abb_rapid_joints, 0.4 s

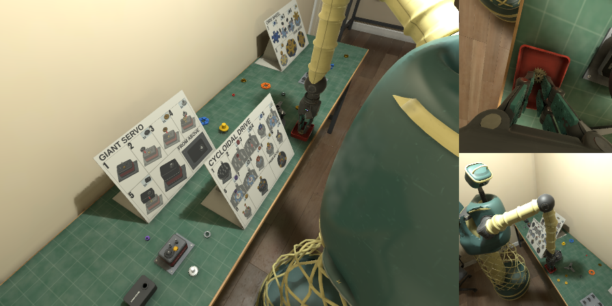R joints 119 10 -6 120 -35 1 90, 561 -326 28, 0 0 -100, 92 40 0, 16. Torso joints 735. Base. Camera 0 493 880, 55 -39 -74, -58 -81 -1
MoveAbsJ [119.1,9.9,-6.3,119.7,-35.1,1.3,90.0], vmax, fine, tool0;
g_MoveTo 15.8;
Set_torso [735.1];
Set_base [0.0,0.0,0.0];

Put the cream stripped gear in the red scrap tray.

MoveAbsJ [119.1,9.9,-6.3,119.8,-35.3,1.4,89.7], vmax, fine, tool0;
g_MoveTo 27.0;
Set_base [0.1,0.0,0.0];
